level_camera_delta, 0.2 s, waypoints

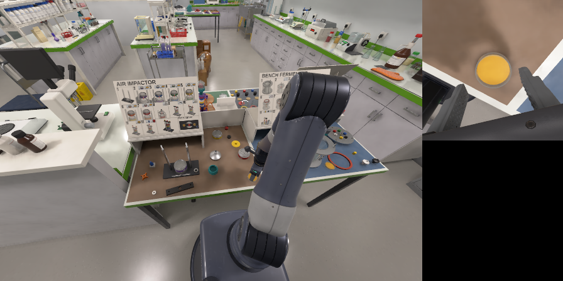R 236 696 367, 0 100 0, 55 0 84, 68. Base. Head -6 49. Camera 751, 0 75 66, 100 0 0

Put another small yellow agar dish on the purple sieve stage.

R501520501500500500500 B500500500
